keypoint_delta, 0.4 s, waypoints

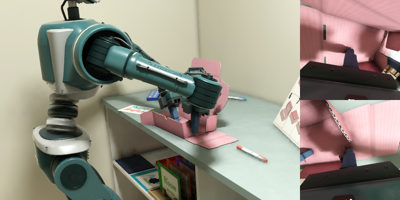R 126 509 1476, -6 99 11, 48 13 -87, 0. L 67 522 1617, 21 90 -38, 44 -43 -79, 0. Base. Camera 1338, -2 25 97, 100 8 0

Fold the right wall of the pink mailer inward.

R526499463512504478516499470 L499506500499500500499500500 B500500500
